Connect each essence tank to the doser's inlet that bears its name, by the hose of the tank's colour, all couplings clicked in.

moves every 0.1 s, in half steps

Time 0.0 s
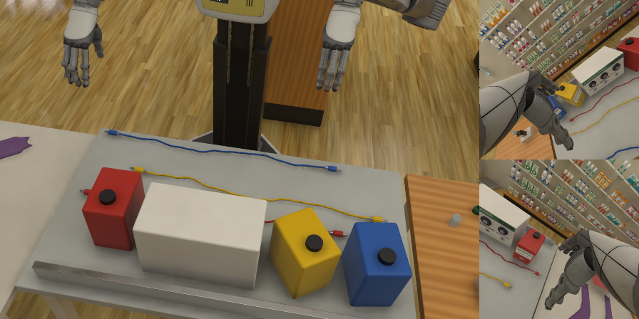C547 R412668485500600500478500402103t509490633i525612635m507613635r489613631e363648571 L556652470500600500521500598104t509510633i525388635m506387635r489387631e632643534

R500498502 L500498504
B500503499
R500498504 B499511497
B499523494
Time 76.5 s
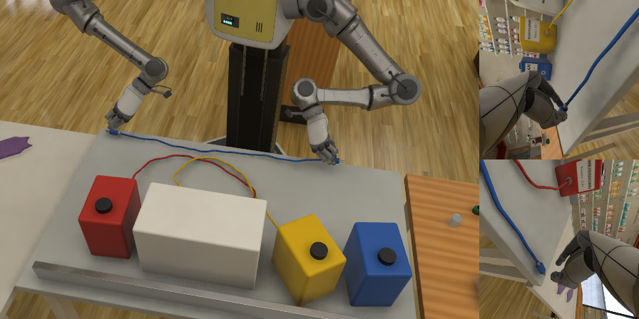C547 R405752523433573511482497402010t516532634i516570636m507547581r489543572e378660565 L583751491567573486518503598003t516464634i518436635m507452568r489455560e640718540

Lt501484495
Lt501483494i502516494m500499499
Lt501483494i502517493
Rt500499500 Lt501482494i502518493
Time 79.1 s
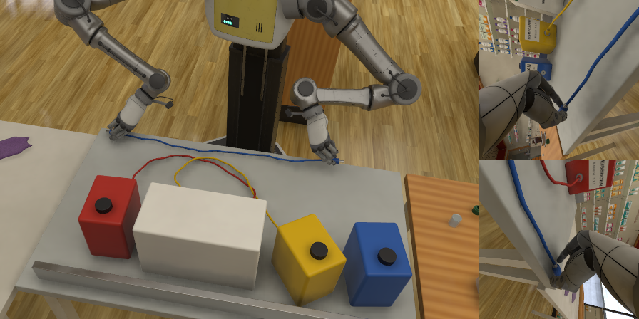C547 R405762523432572511481497402019t515526634i516575635m507547581r489543572e380668562 L583751491567573486518503598003t516463634i518436635m507451567r489453560e640718540

R498500502t501505500i500495500 Lt502482494
Rt501505500 Lt502482494
Rt501505500i500495500 Lt502482494
R501500504t500499500i500494500 Lt502481493
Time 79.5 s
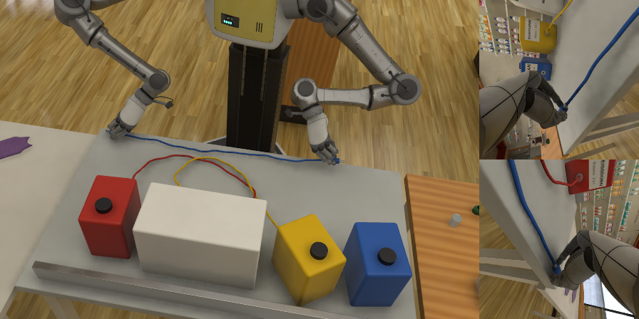C547 R405762523432572511481497402012t515530635i516570636m507547581r489543572e380668562 L583751491567573486518503598003t516463634i518436635m507451567r489453560e640718540

Rt500499500 Lt503481493
Ri501494500 Lt503481493
Ri501492500 Lt503482494
hold
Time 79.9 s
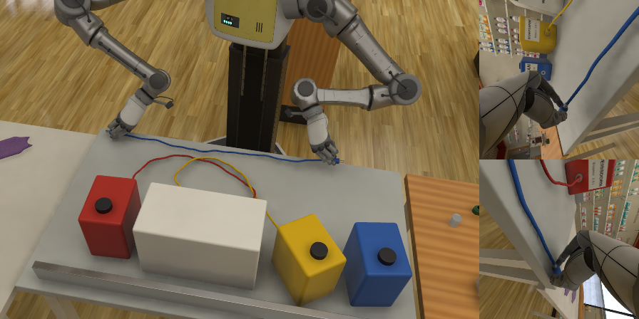C547 R405762523432572511481496402011t515529634i516566637m507547581r489543572e381668562 L583751491567573486518503598003t516463634i518436635m507451567r489453560e640718540

Ri501491499
Ri501489499
Rt501509498i502488496m500500499r500500499
Rt502523493i504476490m500500497r500500497
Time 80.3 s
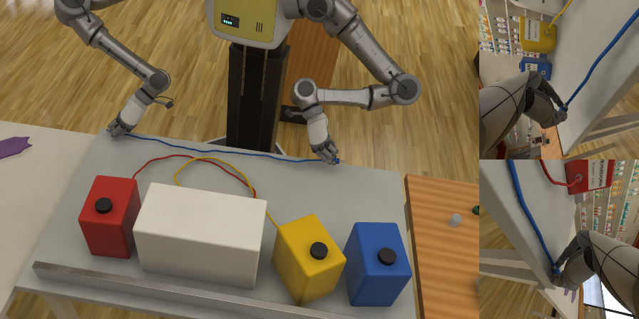C547 R405762523432572510481496402007t515530634i517560636m507547580r489543571e381668562 L583751491567573486518503598003t516463634i518436635m507451567r489453560e640718540

R499498504t504535487i507466482m500500496
R501492504t504537485i506464480r500500497
R501478504t504535485i502464479m500500497r500500497
R500456502t504533486i505467482m500500497r500500497
